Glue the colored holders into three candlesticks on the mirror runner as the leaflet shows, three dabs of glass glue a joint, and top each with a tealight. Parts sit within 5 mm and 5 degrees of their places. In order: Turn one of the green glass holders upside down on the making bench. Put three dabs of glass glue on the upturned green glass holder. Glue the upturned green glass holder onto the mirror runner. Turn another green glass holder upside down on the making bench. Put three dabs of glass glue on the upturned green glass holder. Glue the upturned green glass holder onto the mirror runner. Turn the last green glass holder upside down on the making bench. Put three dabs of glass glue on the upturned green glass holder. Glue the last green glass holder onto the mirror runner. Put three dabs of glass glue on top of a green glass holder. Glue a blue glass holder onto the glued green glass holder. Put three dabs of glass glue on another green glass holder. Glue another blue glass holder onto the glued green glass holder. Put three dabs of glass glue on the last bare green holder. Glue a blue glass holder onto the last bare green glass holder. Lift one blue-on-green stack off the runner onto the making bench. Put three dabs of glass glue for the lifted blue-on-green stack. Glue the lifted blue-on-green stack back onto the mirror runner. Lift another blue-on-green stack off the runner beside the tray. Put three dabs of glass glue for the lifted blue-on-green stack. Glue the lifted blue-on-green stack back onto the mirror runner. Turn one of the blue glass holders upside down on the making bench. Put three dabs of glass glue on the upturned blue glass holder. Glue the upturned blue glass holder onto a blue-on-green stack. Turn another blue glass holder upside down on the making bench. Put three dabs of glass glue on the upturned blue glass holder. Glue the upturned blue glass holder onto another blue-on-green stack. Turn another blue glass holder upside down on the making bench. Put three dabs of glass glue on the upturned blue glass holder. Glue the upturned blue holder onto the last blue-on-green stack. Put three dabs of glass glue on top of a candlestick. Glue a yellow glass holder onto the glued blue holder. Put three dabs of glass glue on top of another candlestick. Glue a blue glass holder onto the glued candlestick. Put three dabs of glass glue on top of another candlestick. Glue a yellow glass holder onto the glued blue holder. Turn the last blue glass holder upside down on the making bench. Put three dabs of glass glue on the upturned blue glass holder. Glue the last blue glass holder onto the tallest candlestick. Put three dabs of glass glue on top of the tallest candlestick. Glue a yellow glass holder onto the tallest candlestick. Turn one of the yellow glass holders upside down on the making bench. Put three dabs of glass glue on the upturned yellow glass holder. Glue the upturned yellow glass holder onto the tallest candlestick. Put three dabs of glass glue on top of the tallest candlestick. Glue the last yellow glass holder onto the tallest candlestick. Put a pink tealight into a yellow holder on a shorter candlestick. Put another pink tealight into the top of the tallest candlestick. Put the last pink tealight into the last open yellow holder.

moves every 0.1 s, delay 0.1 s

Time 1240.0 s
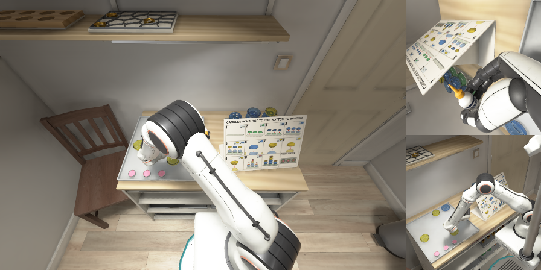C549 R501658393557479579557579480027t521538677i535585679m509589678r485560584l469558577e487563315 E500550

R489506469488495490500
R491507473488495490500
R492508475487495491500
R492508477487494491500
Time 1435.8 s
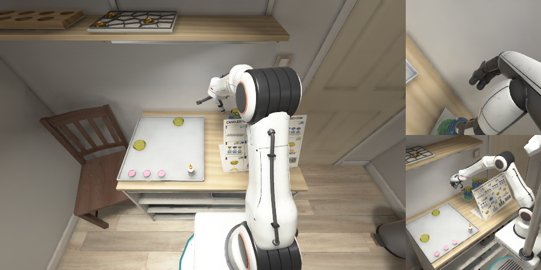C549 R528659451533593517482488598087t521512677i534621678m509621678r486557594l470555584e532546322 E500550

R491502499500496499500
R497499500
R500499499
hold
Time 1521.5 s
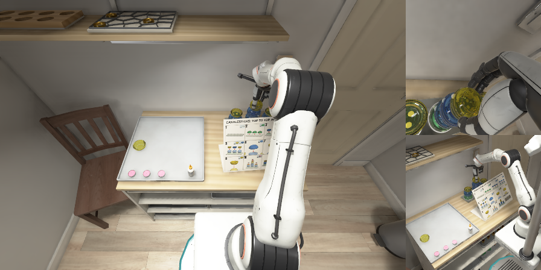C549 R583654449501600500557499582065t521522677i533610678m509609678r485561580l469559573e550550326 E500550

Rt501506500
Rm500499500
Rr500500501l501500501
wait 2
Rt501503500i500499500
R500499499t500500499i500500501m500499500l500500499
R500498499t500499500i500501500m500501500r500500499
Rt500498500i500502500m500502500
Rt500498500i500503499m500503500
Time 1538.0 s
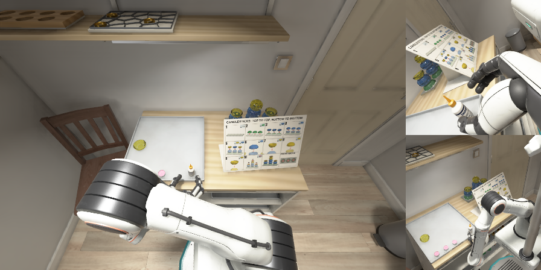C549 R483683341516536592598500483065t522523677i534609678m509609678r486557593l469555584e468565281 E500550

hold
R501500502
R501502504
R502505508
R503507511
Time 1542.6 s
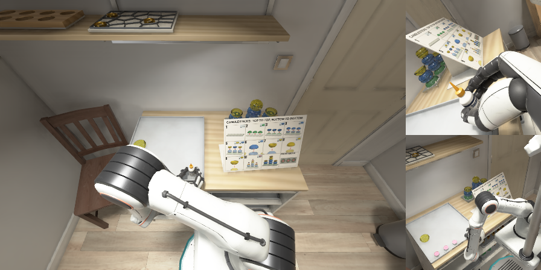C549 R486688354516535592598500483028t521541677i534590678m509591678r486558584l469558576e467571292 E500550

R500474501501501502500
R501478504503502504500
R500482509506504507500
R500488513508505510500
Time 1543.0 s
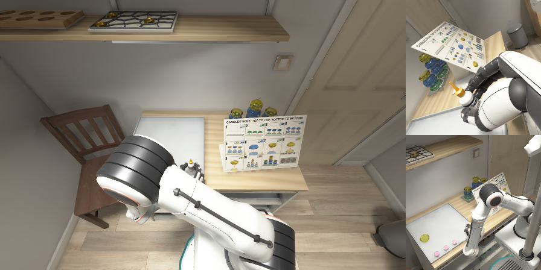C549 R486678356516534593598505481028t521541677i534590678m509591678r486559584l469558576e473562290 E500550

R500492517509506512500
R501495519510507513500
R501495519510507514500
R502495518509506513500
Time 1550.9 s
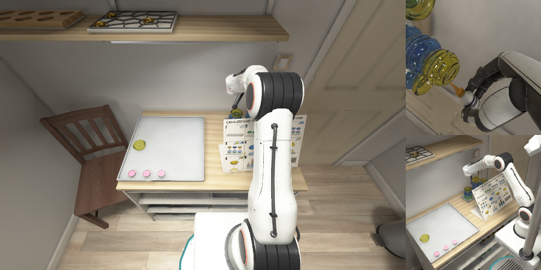C549 R594639451594534500491524597027t521542677i534589678m508591677r485560580l469559573e539553330 E500550

hold
hold
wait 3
R501497500t501511498i499494499m500496499r500501499l500500499
R502495501t501509498i499495499
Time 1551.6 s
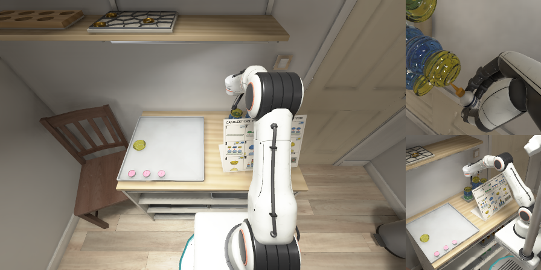C549 R594639451594534500491524597027t521542677i534589678m508591677r485560580l469559573e539553330 E500550

R501494501t501508498m500497499
R499494503t501507498
R494496505i499496499l501500501
R490500507501501500500t500506499r500500501
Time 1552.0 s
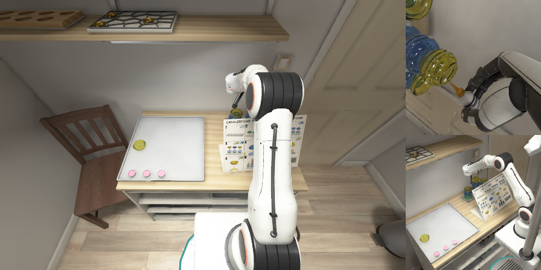C549 R594637452594534500491524597027t521541677i534589678m508591677r485561579l468559572e539553330 E500550

R490501506l501500502
R493500504m500498500r500499502l501499502
hold
R500499500t501506499r500499501
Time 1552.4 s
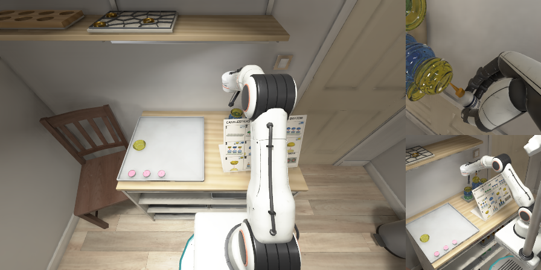C549 R590638455594534499493524597028t521541677i534589678m508591677r486561581l469559574e537556332 E500550

Rl501500501
hold
Rt501508499m500497499r500500501
Rt501512497i499494498m500495498
Rt501513497i499493498m500494498r500501498l500501499
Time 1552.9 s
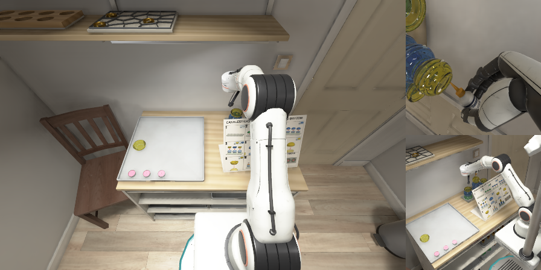C549 R590638455594534499492523597028t521541677i534589678m509591678r486560583l469558575e537556333 E500550

Rt501514497i499492498m500493498l500501498
Rr500501497
hold
hold
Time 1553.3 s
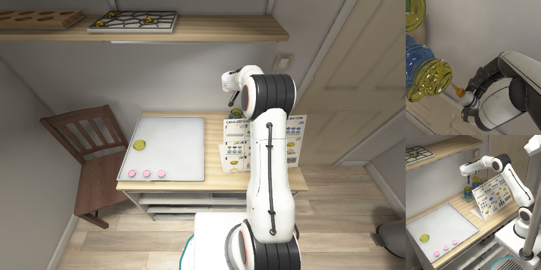C549 R590638455594534499492523597027t521541677i534589678m509590678r486561580l469559573e537556333 E500550

hold
R500501499
R500503498
R499503498
R498502498
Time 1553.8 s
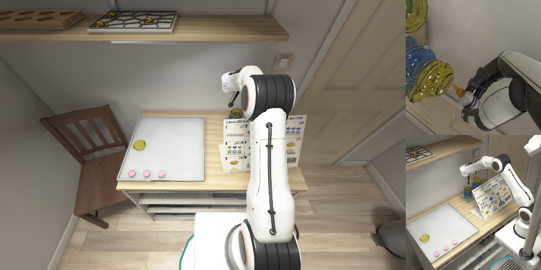C549 R590639455594534499492523597027t521541677i534589678m509590678r486561580l469559573e537556333 E500550

R498501498
R499501499
hold
hold
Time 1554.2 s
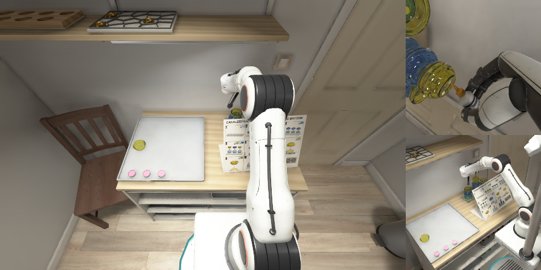C549 R589640455594534499492523597027t521541677i534589678m509590678r486561580l469559573e537556333 E500550

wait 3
R501497499t502512497i499494498m500495498l500500499
R502495499t502510497
R505494500t501509498i499495499m500496498
R508494501l501500500
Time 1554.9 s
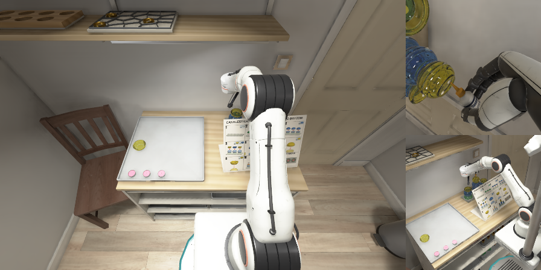C549 R589639455594534499492523597027t522541677i534589678m509590678r486561580l468559572e537556333 E500550

R512496503t500508498
R514499503i500495499m499497499r500500501l501500501
R511500502
R507499501500499500500t501507499i500496499r500499501l501499502
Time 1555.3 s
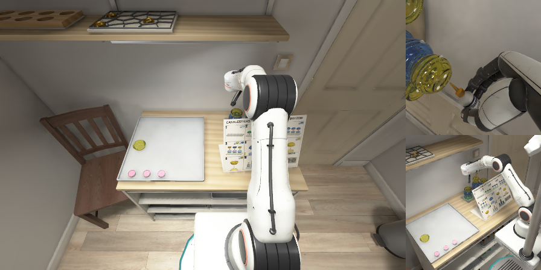C549 R594638456594534499492524597027t521541677i534589679m509590677r486561580l469559572e539557333 E500550

R504499500m500497499r500499501
Rr500499501
Rl501500501
hold
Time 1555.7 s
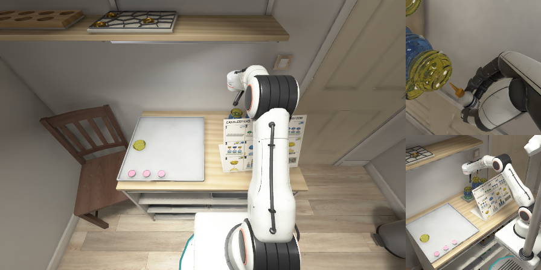C549 R596638457594534500492524597028t522540677i535589679m509590678r486560582l469558574e540557334 E500550

Rt501509498r499500501l501500501
Rt501513497i498494498m500495498
Rt501515496i498493498m500494498r500501499l500501499
R500499499t501515496i499492498r500501497l500501498
hold
Rm500493498
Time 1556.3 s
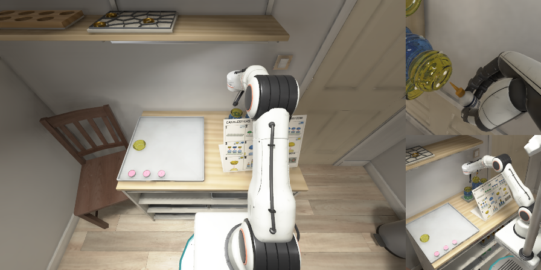C549 R596638457594534500492524597027t522541677i534589679m509590678r486561581l469559574e540557334 E500550

hold
hold
R499499498
R498500498
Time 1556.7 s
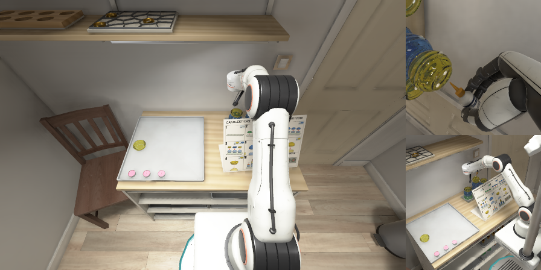C549 R596638457594534500492524597027t522541677i535588679m509590678r486561580l469559573e540557334 E500550

R498501498
R498502498
hold
R499501499
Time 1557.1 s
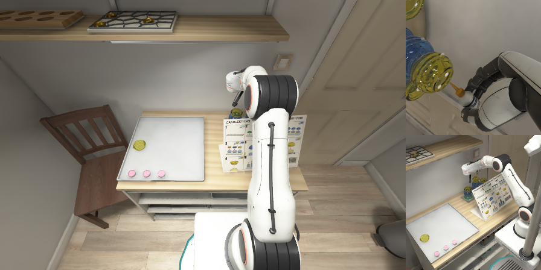C549 R595639456594534500492524597027t522541677i535588679m509590678r486561580l469559573e539557334 E500550

hold
hold
hold
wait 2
R501496498t502512498i498493498m499494498r500501499l500501499
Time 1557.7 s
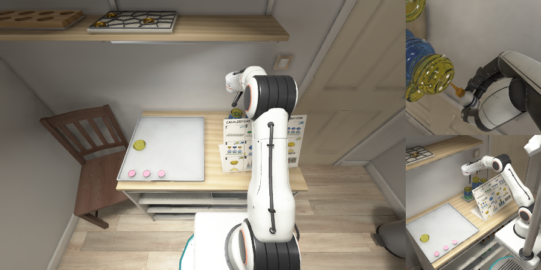C549 R594639457594534500492524597027t522541677i535588679m509590678r486561580l469559573e539557334 E500550

R500492498t502511498m499495498
R499486498499500500500t501510498i499494498
R495483498498500499500t501509498m500496499
R486484497496498498500i499495499m500497499l501499501
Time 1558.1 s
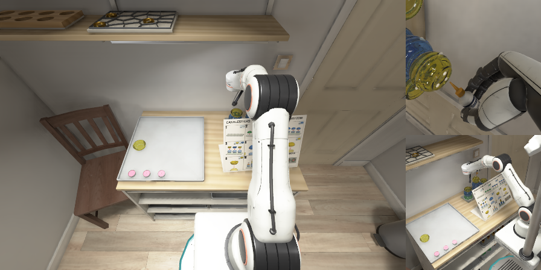C549 R594636456594534500492524597027t522541677i534588679m509590678r486561580l469560572e539556333 E500550

R476490496494496497500t501508498r500499501
R465496493491495495500
R458501491488494493500t500508498r500499501l501499501
R456505488487493493500r500500501l501499502
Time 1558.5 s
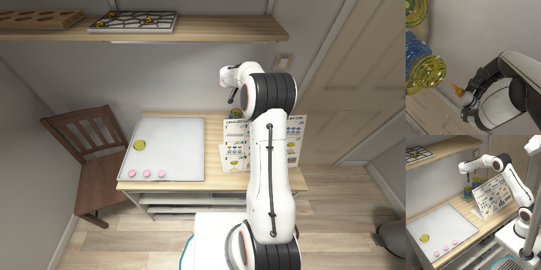C549 R584632455596530502488534593027t522541677i534589679m509590678r486560581l469559573e535554331 E500550

R457508486487493493500r500500502
R458508485486492492500
R460509486486492492500
R464509485487493492500
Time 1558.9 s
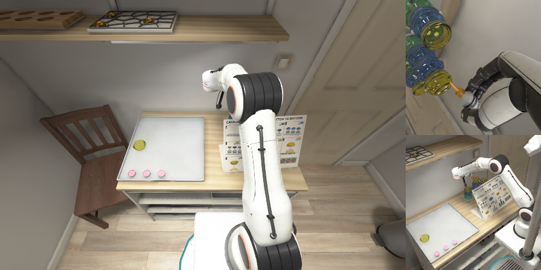C549 R565634450598519509482553583027t522540677i534589679m509590678r486560583l469558575e527553329 E500550

R466509484487493491500
R468508482487493491500
R471507482487493491500
R473507481488493491500
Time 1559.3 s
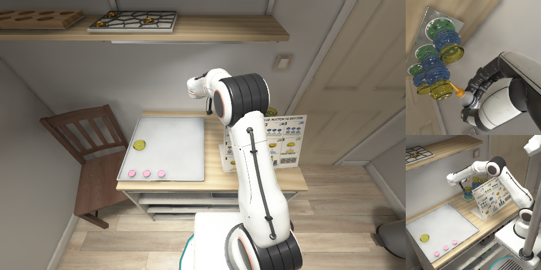C549 R550638444598508518481571568027t522541677i534589679m509590678r486560583l469558575e521554328 E500550

R475509481488493491500
R476508481488492491500
R476507481488492491500
R478506481489493490500
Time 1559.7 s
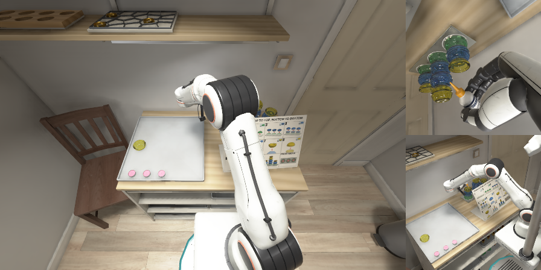C549 R538641437595499530485585551027t522541677i534589679m509590678r486560583l469558575e515554326 E500550

R480507481489493490500
R481507482489493490500
R481505482489493490500
R482506481489492489500
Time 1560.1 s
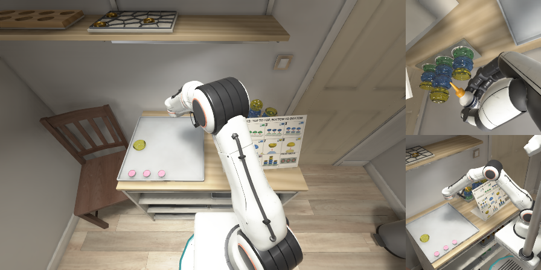C549 R528644430590491542494594535027t522541677i534589679m509590678r486560583l469558575e509554323 E500550

R484507481489492489500
R485507481489493490500t500507499m500497499r500499501l500500501
R485506482490493490500
R485506482490493489500
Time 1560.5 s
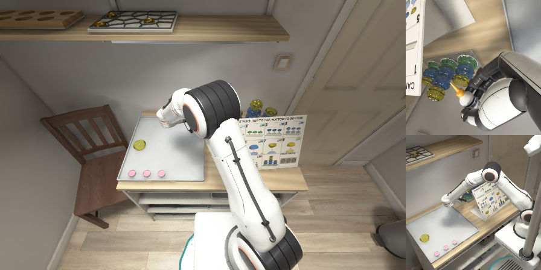C549 R519647423582485555506598518027t521540677i534588679m509590678r486560583l469558575e505554321 E500550

R485505481490492488500t501508498l501500500
R486505481490492489500
R487506481490493489500
R487507482490493489500
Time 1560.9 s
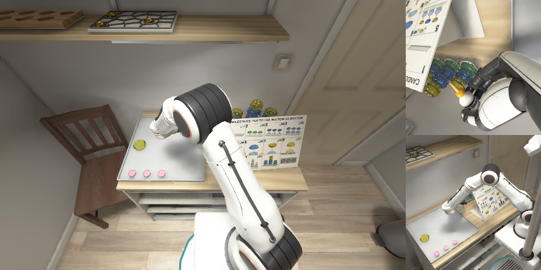C549 R512650416571481568522598504027t521540677i534588679m509590678r486559584l470558576e500555318 E500550

R488507482490493488500
R488507481490492488500
R489507482490492489500
R490506481490493488500
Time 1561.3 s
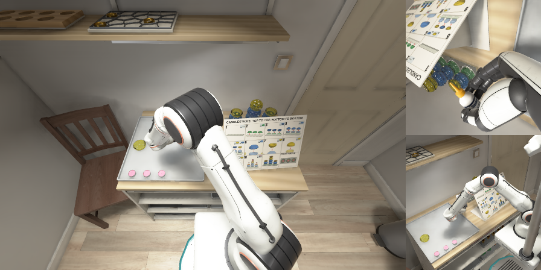C549 R505653409559481579539592493027t521540677i534588679m509590678r486559584l470558576e496556316 E500550

R490505481491493488500
R490507480491493488500
R490507480490493488500
R491508480490493488500
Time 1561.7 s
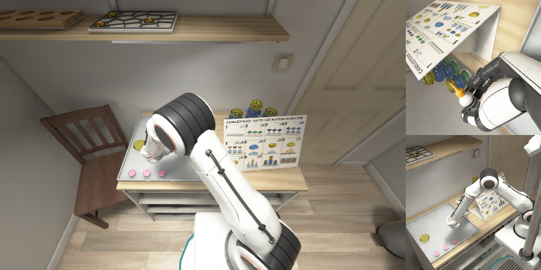C549 R499657401546485588556582485027t521540677i534588679m509590678r486559584l470558576e491557312 E500550

R491508481491493488500
R492507481491493488500
R492507480490493488500
R493507479490494488500
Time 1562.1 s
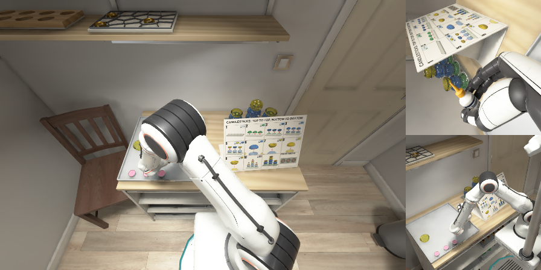C549 R494661393533491594572567481027t521540677i534588679m509590678r486559584l470558576e487558309 E500550

R494508477490494488500
R494508477490494488500
R494508476490494488500
R494509475490495488500
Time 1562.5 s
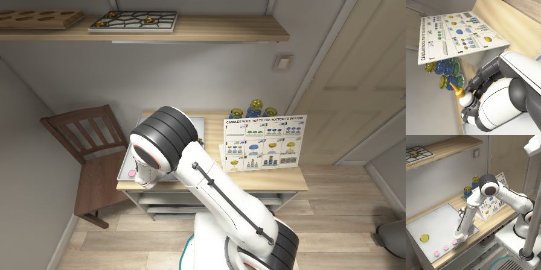C549 R490665383523502597585549480027t521540677i534588679m509590678r486559584l470558576e483559304 E500550

R495509475490496488500
R496510473489496488500
R496510473489496488500
R497511471488496488500
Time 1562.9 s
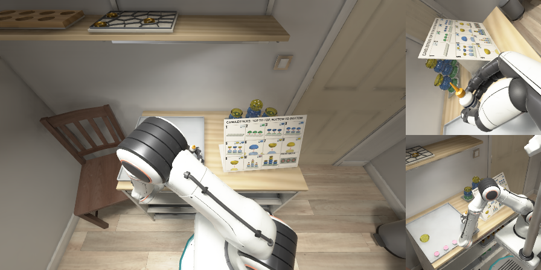C549 R487670372516514598594529480027t521540677i534588679m509590678r486559584l470558576e478560299 E500550

R497512471488497489500
R498513472489498490500
R499514477490498491500
R500515484492499494500
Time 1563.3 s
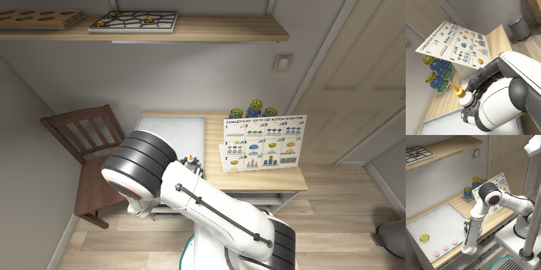C549 R486676359515529595598508482027t521540677i534588679m509590678r486559584l470558576e474562292 E500550

R500516490495500496500
R500517496
R500516500
R501514501
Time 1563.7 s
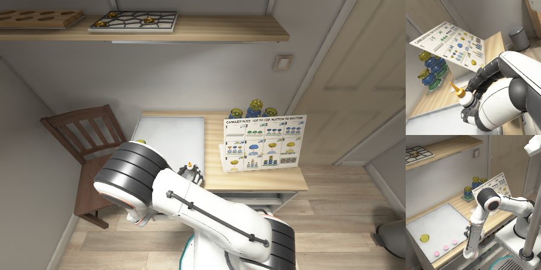C549 R485684354517535592598500482027t521540677i534588679m509590678r486559584l470558576e469567291 E500550

R502513501
R502509501
R501505500
hold
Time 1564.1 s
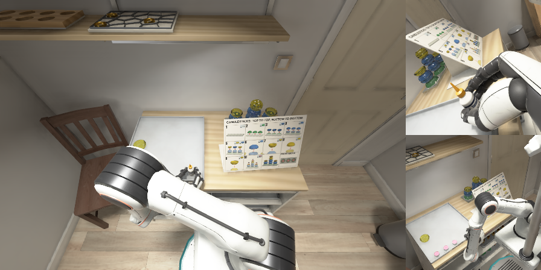C549 R486690355517534592598500482027t521540677i534588679m509590678r486559584l470558576e467572292 E500550

hold
hold
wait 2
R501500501
hold
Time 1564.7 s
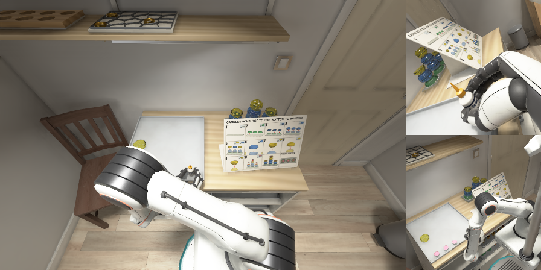C549 R485690355517535592598500482027t521540677i534588679m509590678r486559584l470558576e466572292 E500550

hold
R501499500
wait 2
R501500500
R501501500500499500500
R500502500
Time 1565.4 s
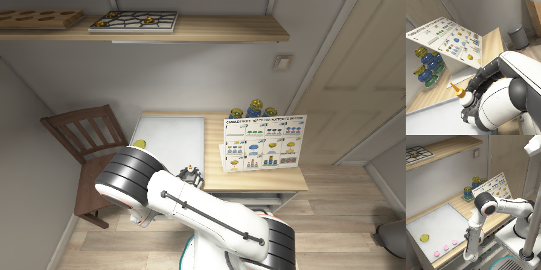C549 R485691355517535592598500482027t521540677i534588679m509590678r486559584l470558576e466573292 E500550

R500502500
R500502500500500501500
R501501500
R501499500500500500500
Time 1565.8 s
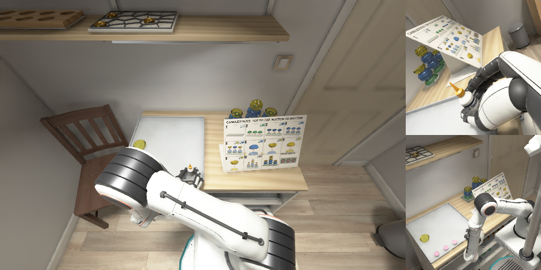C549 R485692355516535592599501483027t522540677i534588679m509590678r486559584l470558576e466573292 E500550

hold
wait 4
Rt501506499i500497499m500498499
Rt500502500i500499500m500499500
Rt500499500i500501500m500501500
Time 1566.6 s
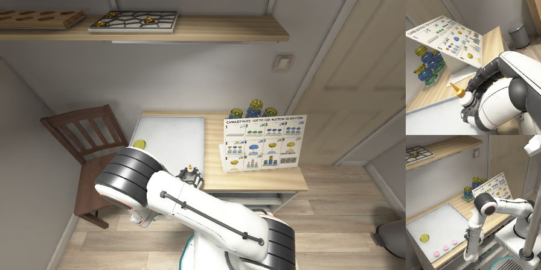C549 R485691355516535592599500483027t522540677i534588679m509590678r486559584l470558576e466573292 E500550

Rt500499500i500501500
Rt500498500i500502500m500502500
Rt500498500i500503500m500503500
Rt500495500i499507500m500506500r500499502l500499501
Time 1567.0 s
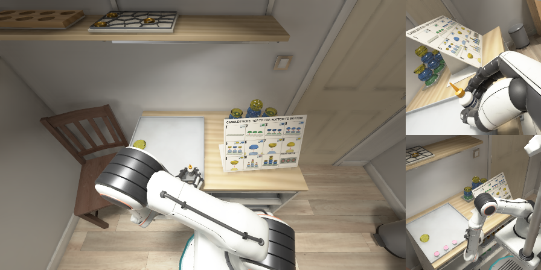C549 R485691355516535592599500483032t521538677i534591679m509592678r486559584l470558576e466573292 E500550

Rt500491499i499512499m500510500r500499503l500499502
Rt500488499i500515499m500514500r499500505l500499502
Rt500489499i500513499m500512500r499501505l500499502
Rt500494500i500507500r500501504l500500502
